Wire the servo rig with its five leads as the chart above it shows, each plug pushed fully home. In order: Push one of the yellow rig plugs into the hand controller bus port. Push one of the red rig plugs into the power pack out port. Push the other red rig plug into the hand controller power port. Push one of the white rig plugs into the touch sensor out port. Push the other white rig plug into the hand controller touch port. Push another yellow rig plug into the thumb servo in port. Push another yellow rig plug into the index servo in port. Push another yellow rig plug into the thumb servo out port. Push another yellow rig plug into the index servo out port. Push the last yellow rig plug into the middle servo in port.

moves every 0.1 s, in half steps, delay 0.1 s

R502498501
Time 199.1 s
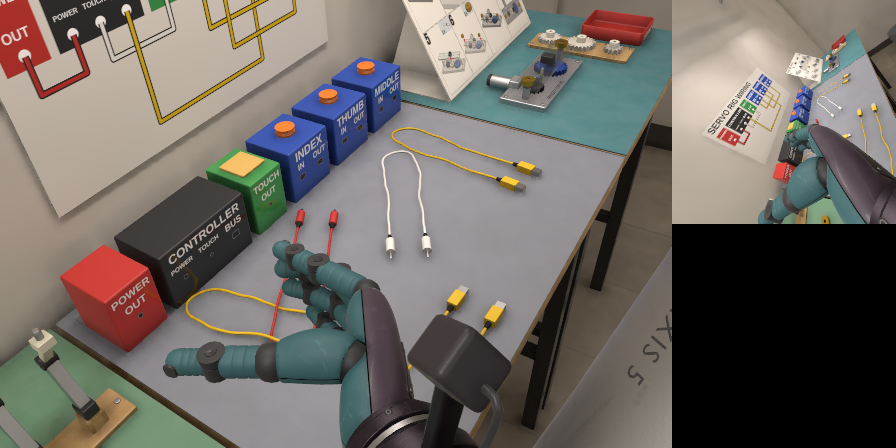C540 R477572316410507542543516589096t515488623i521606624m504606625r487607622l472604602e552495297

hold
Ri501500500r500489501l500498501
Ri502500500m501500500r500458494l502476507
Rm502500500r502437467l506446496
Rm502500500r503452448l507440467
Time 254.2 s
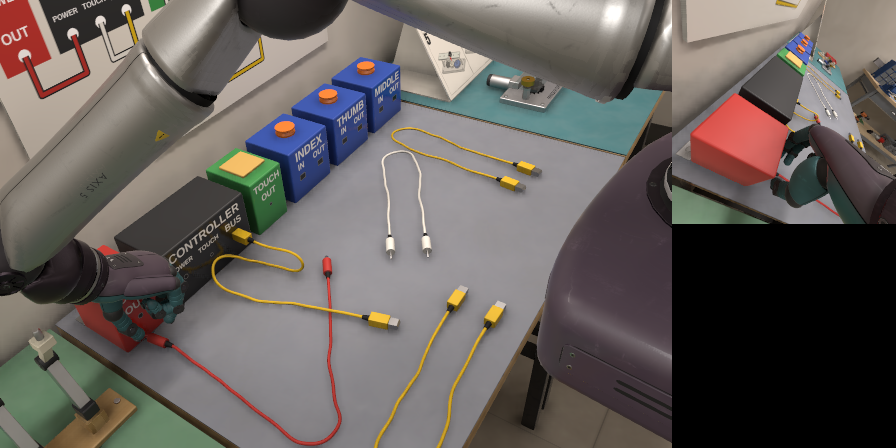C540 R431636369497600499562502579026t515527624i524568625m506567625r490540566l478539559e487531364

R545490472i499499500
R535492478
R523494488
hold
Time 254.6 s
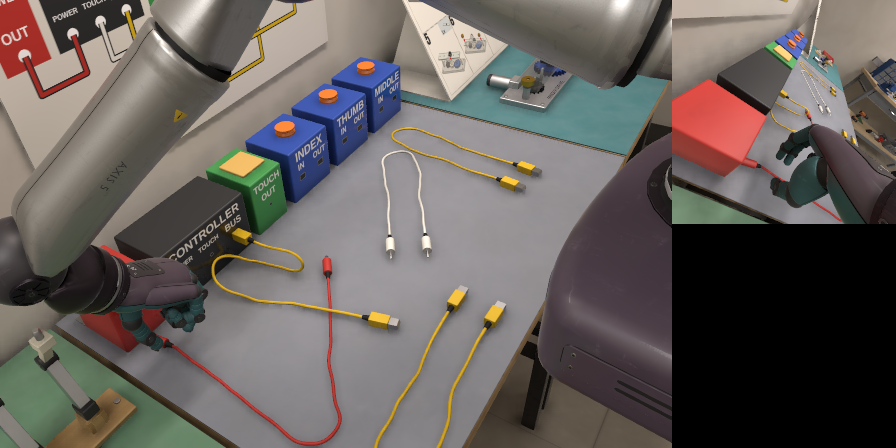C540 R437635365497600499562502579025t515527624i523567625m506567625r490540566l478539559e488527365

hold
R505498498
hold
hold
R502494501499496502500
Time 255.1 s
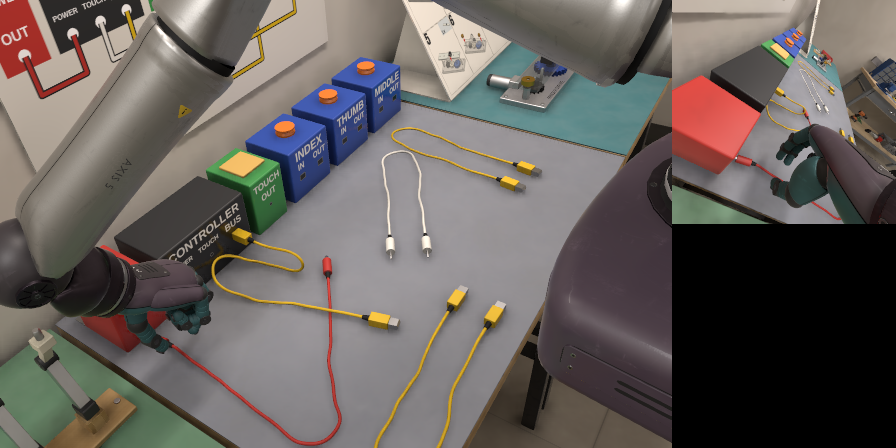C540 R438635364498600499562502579025t515527624i523567625m506567625r490540566l478539559e488526365

R501490503499490502500
R501488507499482502500
R501490507502476501500
R500498509502472501500
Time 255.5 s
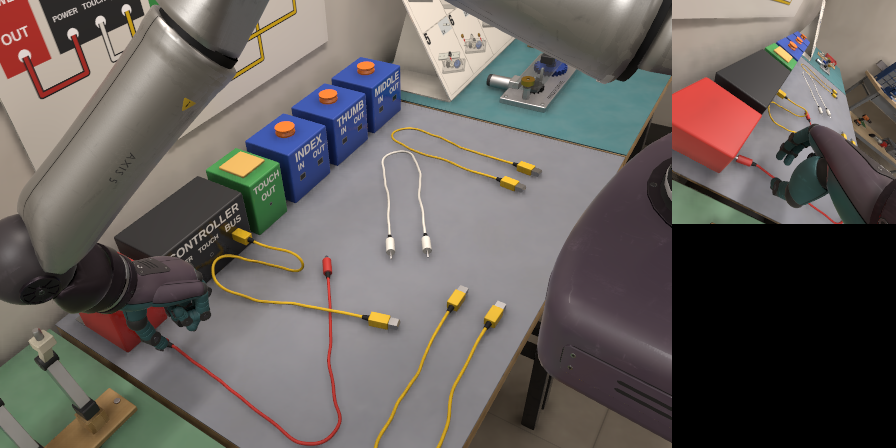C540 R438633365497600498556503583025t515527624i523567625m506567625r490540566l478539559e489524365

R500504509502472501500
R501510507501478503500
R502514505
R503512502499492502500
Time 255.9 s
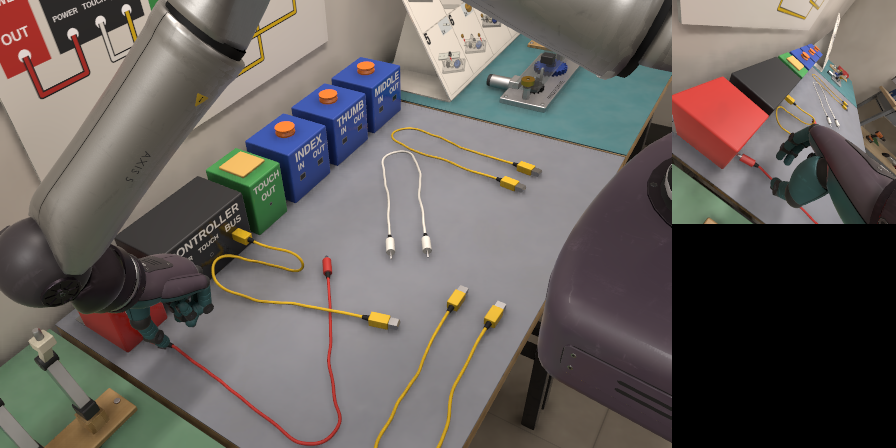C540 R437635366496600499545503589025t515527624i523567625m506567625r490540566l478539559e490523366

R502506501500496500500
R502502501
hold
hold
R503498499
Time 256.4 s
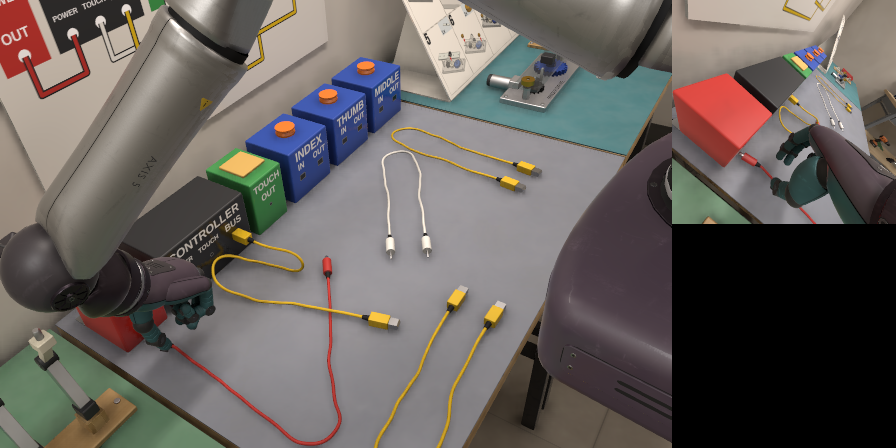C540 R437636366497600499543503590025t515527624i523567625m506567625r490540566l478539559e489523366

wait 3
R495500504500502500500
R485504510500504500500
R471510518500508500500
R461518524500510500500
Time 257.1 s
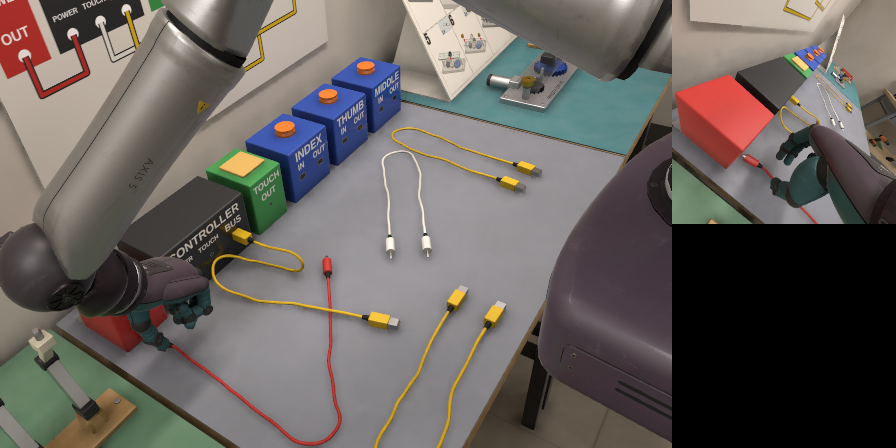C540 R435636368497600499545503589025t515527624i523567625m506567625r490540566l478539559e489525365

R462528522
R470534517502506501500
R483538511502504501500
R494536506
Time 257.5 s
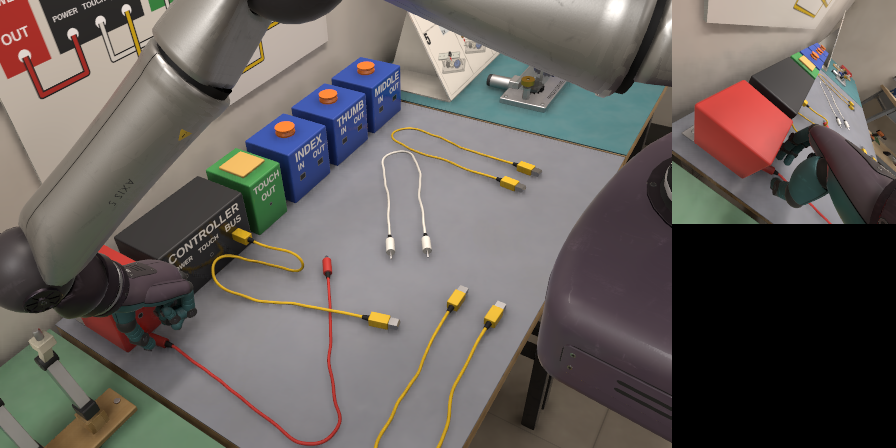C540 R430641371497600499549502587025t515527624i523567625m506567625r490540566l478539559e487533364

R498528503
R502518501
hold
hold
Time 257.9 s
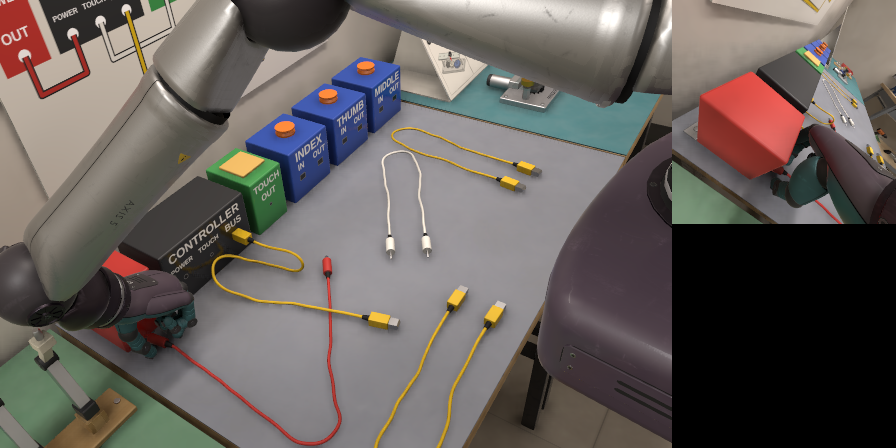C540 R429645371497600500549502587025t515527624i523567625m506567625r490540566l478539559e486537364

hold
Rt500505500i500496500m500495500
hold
Ri500496500m500495500
Rt500504500i500496500m500495500
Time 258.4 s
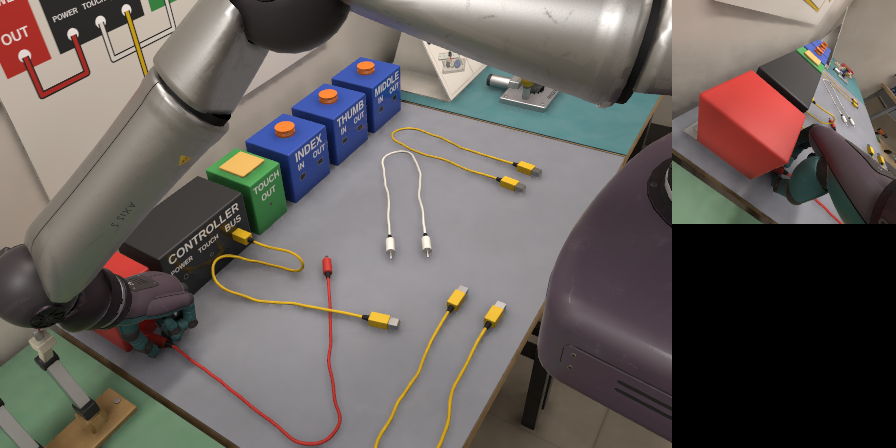C540 R430645371497600500549502587016t515531624i523563625m506562625r490540566l478539559e486537364

Rt500504500i500496500m500496500
Rt500504500i500496500m500496500
Rt500504500i500496500m500496500
Rt500499500m500501500
